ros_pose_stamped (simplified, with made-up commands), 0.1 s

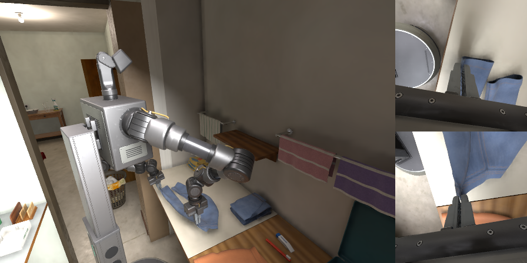R 250 -321 127, 5 1 -100, 98 -19 5, 3. L 332 190 30, 21 5 -98, 96 -20 20, 4. Base. Camera -247 -925 874, 62 71 -33, 74 -67 -5
right_pose: {position: {x: 0.2502, y: -0.3214, z: 0.1266}, orientation: {x: 0.770, y: 0.637, z: 0.024, w: 0.012}}
right_gripper: {position: 0.0031}
left_pose: {position: {x: 0.3315, y: 0.1904, z: 0.0297}, orientation: {x: 0.768, y: 0.631, z: 0.097, w: 0.048}}
left_gripper: {position: 0.0044}
base: {forward: 0.0000, left: 0.0000, turn_left: 0.000}

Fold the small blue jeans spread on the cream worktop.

right_pose: {position: {x: 0.2502, y: -0.3213, z: 0.1268}, orientation: {x: 0.770, y: 0.637, z: 0.024, w: 0.012}}
right_gripper: {position: 0.0046}
left_pose: {position: {x: 0.3295, y: 0.1919, z: 0.0277}, orientation: {x: 0.768, y: 0.632, z: 0.094, w: 0.045}}
left_gripper: {position: 0.0067}
base: {forward: 0.0001, left: 0.0000, turn_left: 0.000}
